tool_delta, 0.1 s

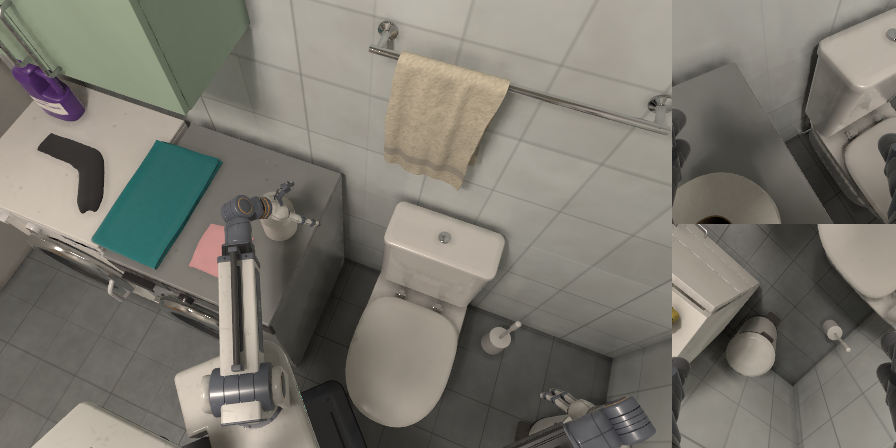R 481 1133 45, 0 100 0, -38 0 92, 126, tips 0 -75 146, 12 74 147, -12 74 147. L -136 1208 652, 59 68 43, 57 2 -82, 126, tips 0 75 145, 12 -74 147, -12 -74 147. Camera 2214, -3 90 44, 100 3 0

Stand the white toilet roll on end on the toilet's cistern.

R500500500500500500500 L464471475501509498500
